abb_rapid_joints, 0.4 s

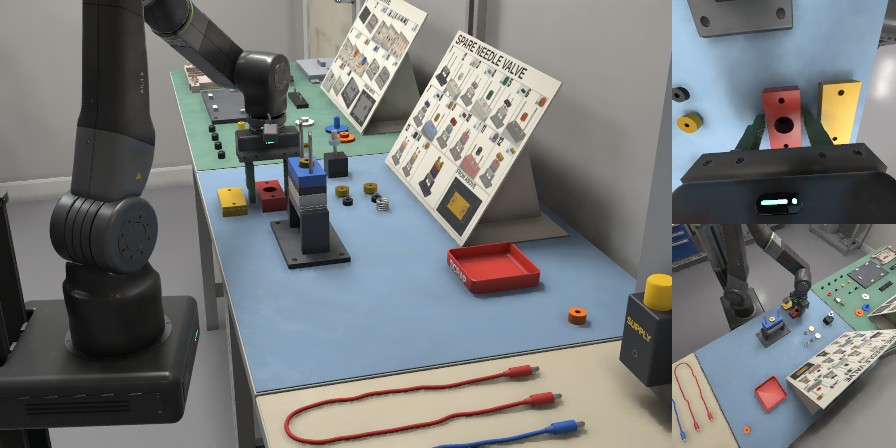R joints -60 21 107 0 53 -42, 296 279 17, 0 0 -100, -98 -20 0, 56. Torso joints 380. Base. Camera 363 -1150 598, 3 91 -41, 100 -4 -1
MoveAbsJ [-60.0,20.7,106.9,0.0,52.6,-41.6], vmax, fine, tool0;
g_MoveTo 55.6;
Set_torso [380.0];
Set_base [0.0,0.0,0.0];

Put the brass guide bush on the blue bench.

MoveAbsJ [-59.9,17.2,104.4,0.0,58.6,-41.6], vmax, fine, tool0;
g_MoveTo 49.6;
Set_base [0.0,0.1,0.0];
